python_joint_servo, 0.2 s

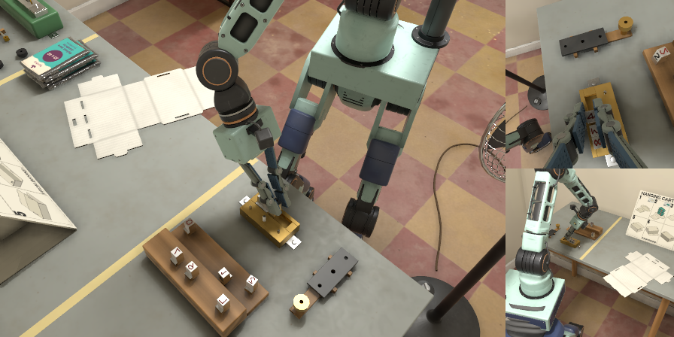R joints 1 29 -21 113 52 55 51, 496 -3 868, 15 48 -86, 95 -30 -1, 14. Torso joints 280. Base. Camera 918 164 1557, -54 -28 -79, -46 89 0
arm.servo_j([0.011, 0.510, -0.370, 1.969, 0.912, 0.961, 0.895])
arm.gripper.move(0.014)
torso.move(0.280)
base.move(0.000, 0.000, 0.000)

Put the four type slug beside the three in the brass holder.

arm.servo_j([0.006, 0.521, -0.381, 1.970, 0.925, 0.961, 0.879])
arm.gripper.move(0.000)
